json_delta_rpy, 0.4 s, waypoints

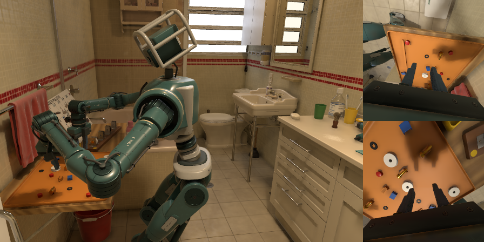R 454 -16 90, 1 0 -100, -29 -96 0, 45. L 399 264 147, 3 -36 -93, 100 7 0, 36. Base. Camera -60 1086 590, 3 -95 -30, -100 -3 2

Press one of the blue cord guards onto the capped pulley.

{"right": {"position": {"x": -6.9, "y": 76.1, "z": -8.3}, "rotation": {"roll": -3.2, "pitch": -10.5, "yaw": 24.1}}, "left": {"position": {"x": 0.2, "y": -0.3, "z": -0.2}, "rotation": {"roll": 0.1, "pitch": 0.1, "yaw": 0.0}}}
